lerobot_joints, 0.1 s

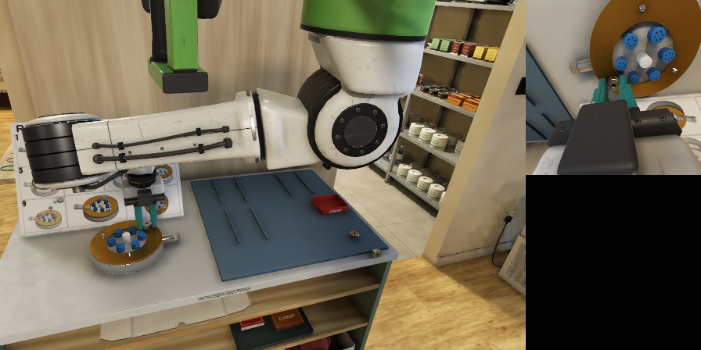R joints -70 80 110 83 -82 -69 165, 775 212 911, 0 0 -100, 3 100 0, 23. Torso joints 532. Base. Camera -5 287 1463, 78 -41 -47, -43 -90 7
{"j1.pos": -69.6, "j2.pos": 79.9, "j3.pos": 109.7, "j4.pos": 83.4, "j5.pos": -81.7, "j6.pos": -69.5, "j7.pos": 164.9, "grip.pos": 25, "t1.pos": 532.2, "forward.pos": 0.0, "left.pos": 0.0, "turn_left.pos": 0.0}

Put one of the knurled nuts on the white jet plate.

{"j1.pos": -69.8, "j2.pos": 79.8, "j3.pos": 109.7, "j4.pos": 83.3, "j5.pos": -81.6, "j6.pos": -69.3, "j7.pos": 165.1, "grip.pos": 41, "t1.pos": 532.0, "forward.pos": 0.0, "left.pos": 0.0, "turn_left.pos": 0.0}
